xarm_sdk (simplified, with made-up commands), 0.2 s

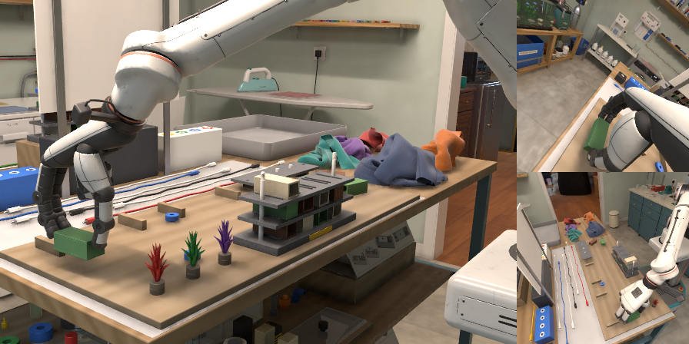R 675 443 926, 0 0 -100, 100 9 0, 70, tips 22 21 176, 33 112 178, 9 112 178, -14 58 83, -30 58 75. Base. Camera -74 975 1233, 59 -78 -23, -79 -61 3
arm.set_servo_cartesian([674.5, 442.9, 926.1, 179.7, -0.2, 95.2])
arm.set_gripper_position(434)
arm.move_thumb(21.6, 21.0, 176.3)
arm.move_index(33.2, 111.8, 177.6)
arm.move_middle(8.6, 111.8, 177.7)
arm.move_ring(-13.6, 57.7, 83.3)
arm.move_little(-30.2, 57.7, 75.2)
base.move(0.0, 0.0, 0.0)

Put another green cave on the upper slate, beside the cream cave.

arm.set_servo_cartesian([674.5, 443.0, 925.3, 179.8, -0.1, 95.1])
arm.set_gripper_position(340)
arm.move_thumb(22.7, 41.0, 173.3)
arm.move_index(32.4, 101.3, 176.6)
arm.move_middle(8.2, 101.4, 175.7)
arm.move_ring(-14.2, 58.3, 81.7)
arm.move_little(-30.2, 58.6, 72.7)
